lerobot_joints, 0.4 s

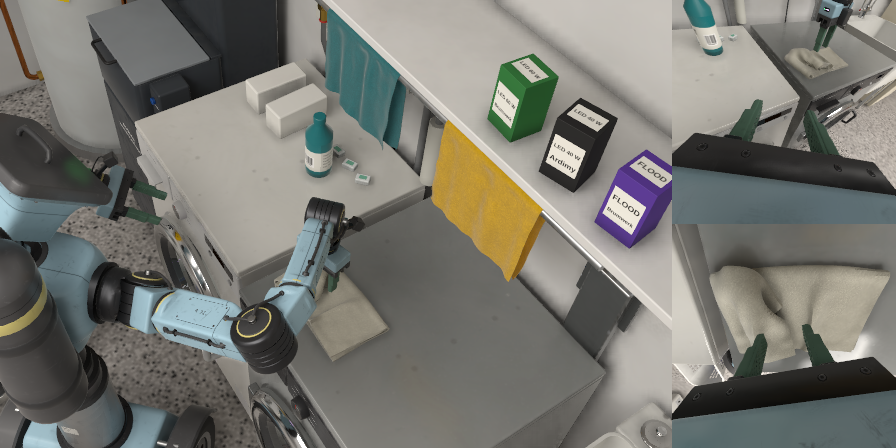R joints 46 124 -45 112 114 -87 28, 216 -558 80, 0 0 -100, -50 -86 -1, 50. L joints 72 6 -60 129 -125 70 31, 270 -170 147, 17 -88 -45, -99 -15 -7, 58. Torso joints 116. Camera -727 -746 1422, 63 11 -77, 21 -98 3
{"right_j1.pos": 45.8, "right_j2.pos": 123.6, "right_j3.pos": -44.6, "right_j4.pos": 112.4, "right_j5.pos": 113.7, "right_j6.pos": -86.8, "right_j7.pos": 27.7, "right_grip.pos": 46, "left_j1.pos": 72.3, "left_j2.pos": 5.8, "left_j3.pos": -60.4, "left_j4.pos": 128.9, "left_j5.pos": -124.7, "left_j6.pos": 70.2, "left_j7.pos": 30.8, "left_grip.pos": 53, "t1.pos": 115.7}

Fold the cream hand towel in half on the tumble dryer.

{"right_j1.pos": 39.6, "right_j2.pos": 119.4, "right_j3.pos": -38.2, "right_j4.pos": 112.4, "right_j5.pos": 112.8, "right_j6.pos": -86.2, "right_j7.pos": 43.1, "right_grip.pos": 53, "left_j1.pos": 72.3, "left_j2.pos": 5.8, "left_j3.pos": -60.4, "left_j4.pos": 128.9, "left_j5.pos": -124.7, "left_j6.pos": 70.2, "left_j7.pos": 30.8, "left_grip.pos": 53, "t1.pos": 115.6}
